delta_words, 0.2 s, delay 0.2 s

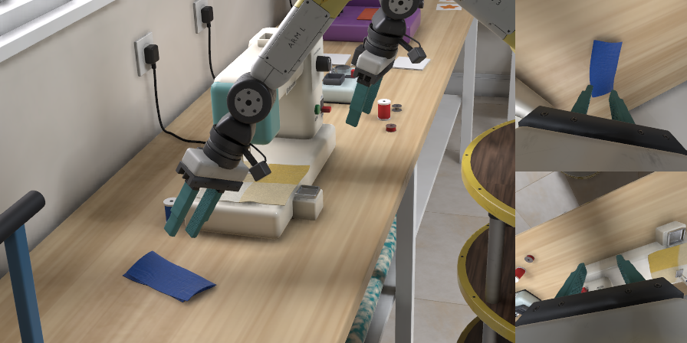R 171 651 1647, -27 95 14, -45 0 -89, 64. L -169 701 1285, -51 86 -5, -68 -43 -60, 36. Camera 1586, -2 42 91, 100 6 0

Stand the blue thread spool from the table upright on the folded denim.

R right 0 L left 38 up 8 away 37 tipaway 4 ccw 3 tipright 15 open 5
